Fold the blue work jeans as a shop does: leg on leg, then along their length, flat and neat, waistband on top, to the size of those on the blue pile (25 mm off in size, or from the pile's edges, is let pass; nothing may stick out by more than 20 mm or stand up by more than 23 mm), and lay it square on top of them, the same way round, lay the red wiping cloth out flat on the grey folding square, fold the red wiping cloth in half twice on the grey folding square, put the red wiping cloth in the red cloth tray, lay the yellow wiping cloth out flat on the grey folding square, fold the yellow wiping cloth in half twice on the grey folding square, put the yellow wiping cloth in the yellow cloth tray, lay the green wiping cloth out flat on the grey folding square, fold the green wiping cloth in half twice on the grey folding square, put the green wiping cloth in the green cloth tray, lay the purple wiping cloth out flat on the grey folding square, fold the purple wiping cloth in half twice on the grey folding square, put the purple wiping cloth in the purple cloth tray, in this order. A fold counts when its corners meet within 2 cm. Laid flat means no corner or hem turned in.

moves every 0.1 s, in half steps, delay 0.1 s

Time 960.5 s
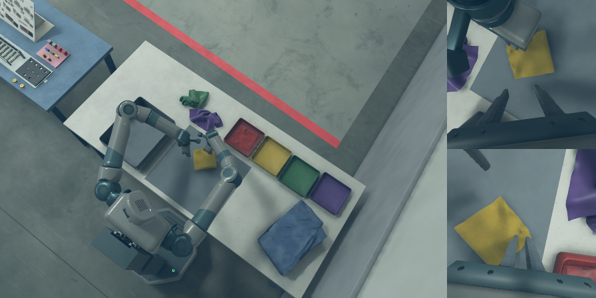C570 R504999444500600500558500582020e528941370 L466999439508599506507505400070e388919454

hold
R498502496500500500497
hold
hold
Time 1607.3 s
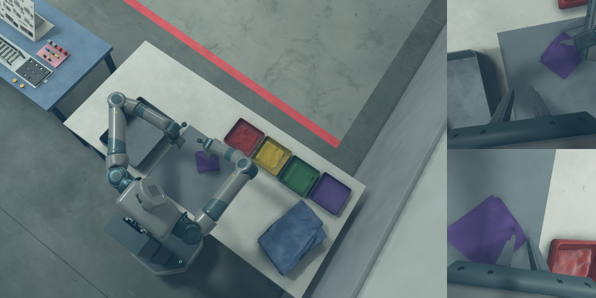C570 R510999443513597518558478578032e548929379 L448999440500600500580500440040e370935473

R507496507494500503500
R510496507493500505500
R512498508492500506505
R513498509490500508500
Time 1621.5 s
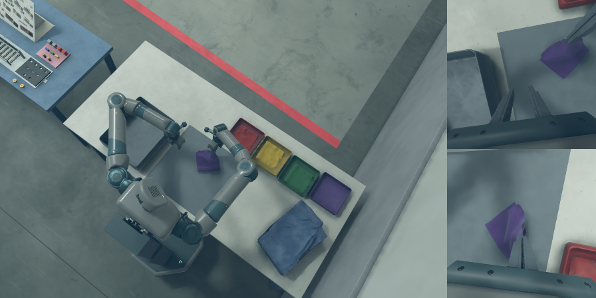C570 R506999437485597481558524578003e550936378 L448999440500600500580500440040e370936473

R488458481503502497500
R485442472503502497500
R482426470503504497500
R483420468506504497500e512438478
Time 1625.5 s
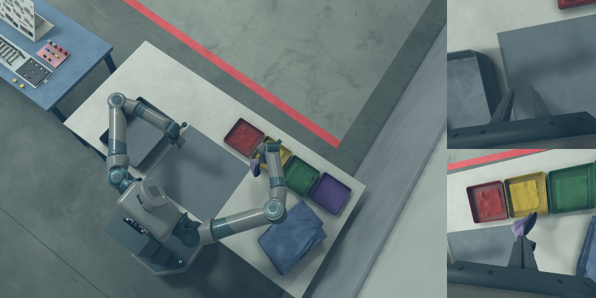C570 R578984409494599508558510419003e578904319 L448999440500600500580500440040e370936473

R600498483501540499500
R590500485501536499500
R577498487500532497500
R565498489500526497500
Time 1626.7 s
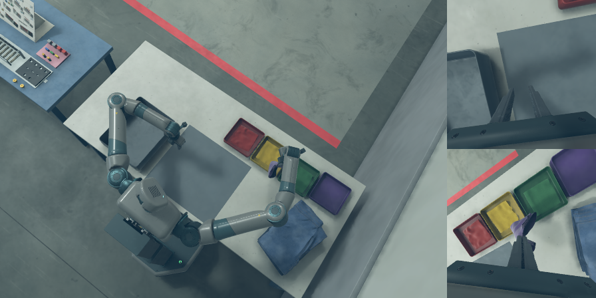C570 R605985404497599510525510404003e580910317 L448999440500600500580500440040e370936473

hold
R494496500
hold
hold
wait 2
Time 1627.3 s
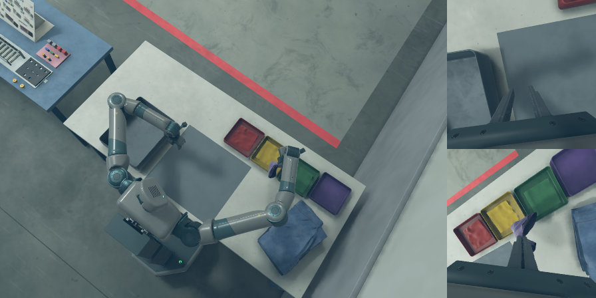C570 R604984405497599510525510404003e580910317 L448999440500600500580500440040e370936473

hold
hold
B501498500
B503491500
B506479500
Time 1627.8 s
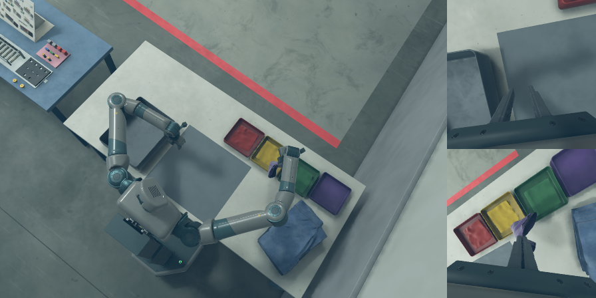C570 R604984405497600510525510404003e580910317 L448999440500600500580500440040e370936473

B510467501
B514456501
B517447501
B519440501
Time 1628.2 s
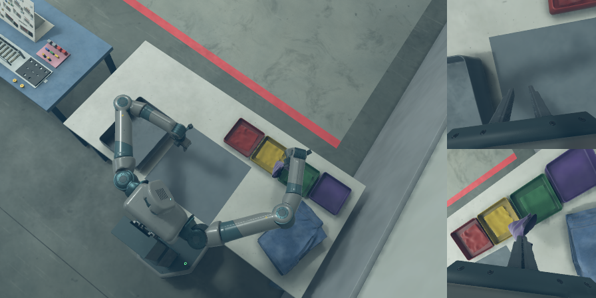C570 R616984401498600509525510404003e593910313 L460999436500600500580500440040e382936469

B520437501
B519437501
B518440501
B517445501
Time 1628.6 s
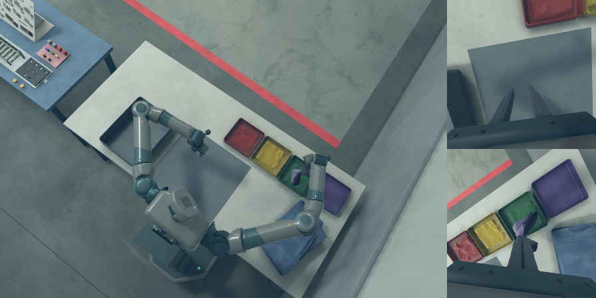C570 R642985393497599510526510404003e618910305 L486999428500600500580500440040e407936460

B515453501
B512462501
B509473501
R492494500 B505486500
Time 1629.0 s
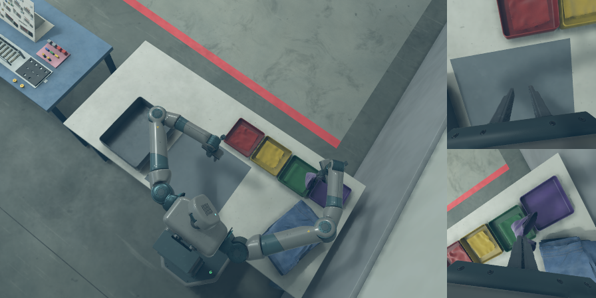C570 R663985387497599510526510404003e638910299 L506999421499600500580501440040e427936454

hold
hold
hold
hold
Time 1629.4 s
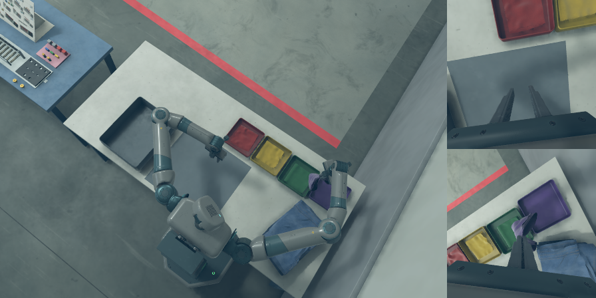C570 R665984386497599510526510404003e642909298 L508999420500600500580500440040e430936453

hold
hold
hold
hold
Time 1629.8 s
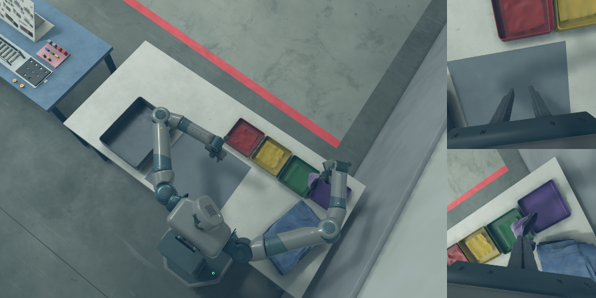C570 R666985386497599510526510404003e642910298 L509999420500600500580500440040e431936453

hold
hold
hold
hold
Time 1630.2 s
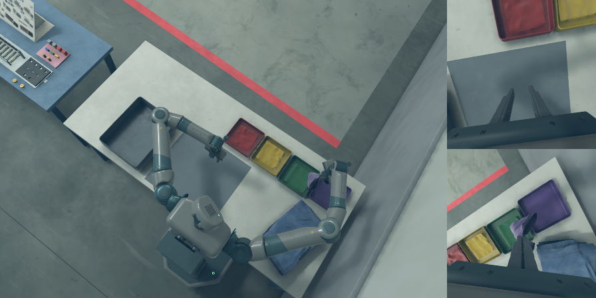C570 R665984386497599510526510404003e642910298 L509999420500600500580500440040e430936453

hold
hold
hold
hold
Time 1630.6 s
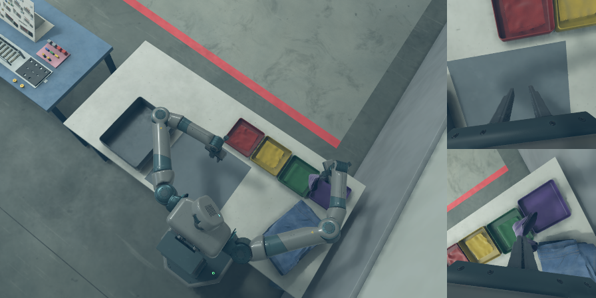C570 R666985386497599510526510404003e642910298 L509999420500600500580500440040e430936453

hold
hold
hold
hold
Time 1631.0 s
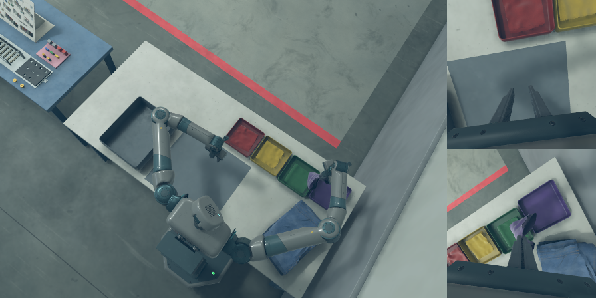C570 R666985386497599510526510404003e642910298 L509999420500600500580500440040e430936453

hold
hold
hold
hold
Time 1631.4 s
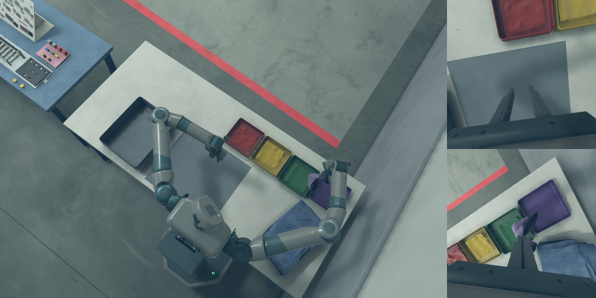C570 R666985386497599510526510404003e642910298 L509999420500600500580500440040e430936453

hold
hold
hold
hold
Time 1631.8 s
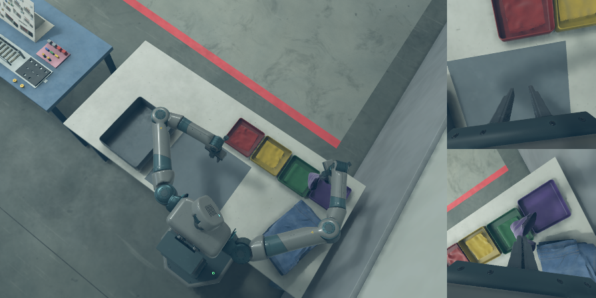C570 R666985386497599510526510404003e642910298 L509999420500600500580500440040e430936453

hold
hold
hold
hold
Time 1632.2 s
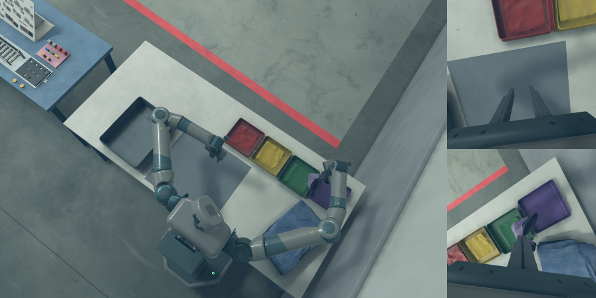C570 R666985386497599510526510404003e642910298 L509999420500600500580500440040e430936453

hold
hold
hold
hold
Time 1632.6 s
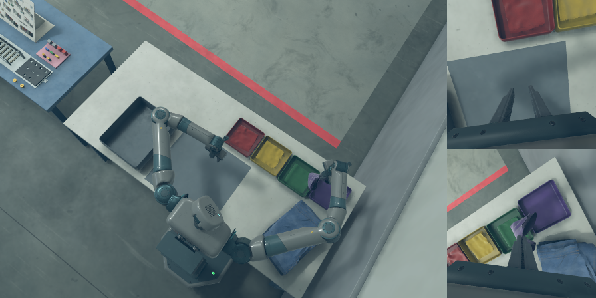C570 R666985386497599510526510404003e642910298 L509999420500600500580500440040e430936453

hold
hold
R511500499
R530504500
R559510500503502500500
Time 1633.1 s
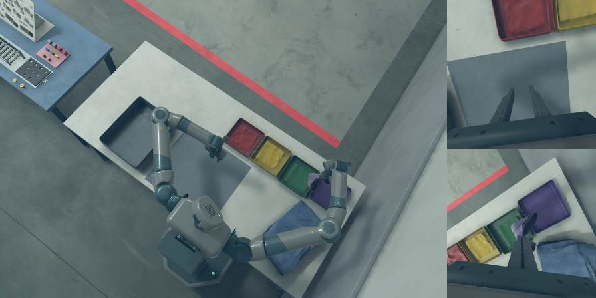C570 R666985386497599510526510404003e642910298 L509999420500600500580500440040e430936453

R585518499503504500500
R606526497503504500500
R617530496504504498500
R614534496504506498500
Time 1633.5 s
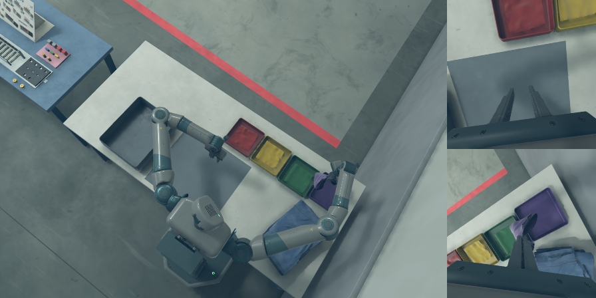C570 R679988386496599511525511404003e642914302 L509999420500600500580500440040e430936453

R605536495504506498500
R579538494504506498500
R553538492507506498500e496540534
R529542489507504498500
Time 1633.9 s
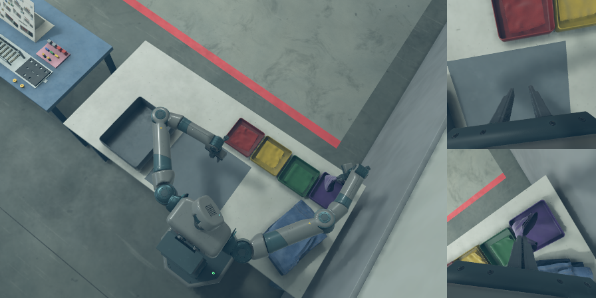C570 R695994386496599513522514403003e642923311 L509999420500600500580500440040e430936453

R516546485508504500500
R509548487510504501500
R505550488510506501500
R504544490
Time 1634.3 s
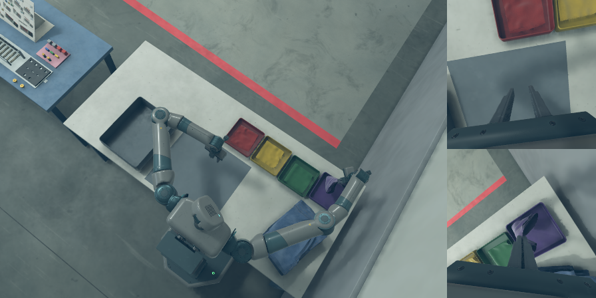C570 R699999384497598518520518404003e643927310 L509999420500600500580500440040e430936453

R500532492507504501500
R500518494504502501500
hold
hold
